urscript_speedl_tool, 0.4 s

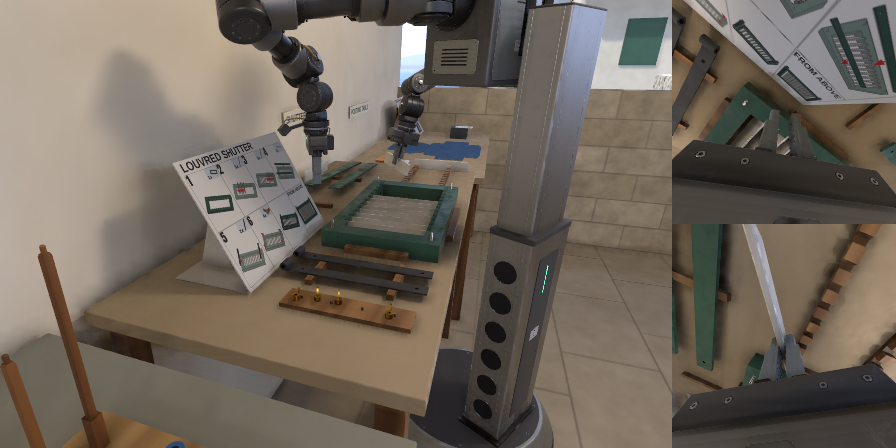R 233 355 1558, -22 97 -4, 95 22 22, 7. L -52 287 1068, 0 100 0, -14 0 99, 15. Base. Camera 446, 0 37 93, 100 0 0

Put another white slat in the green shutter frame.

speedl(in_tool([-0.149, -0.034, -0.010, 0.27, -0.16, -0.63]), a=5) # right
rq_move(255) # right
speedl(in_tool([0.000, 0.000, 0.000, 0.00, 0.00, 0.00]), a=5) # left
rq_move(220) # left
set_base([0.000, 0.000, 0.000])
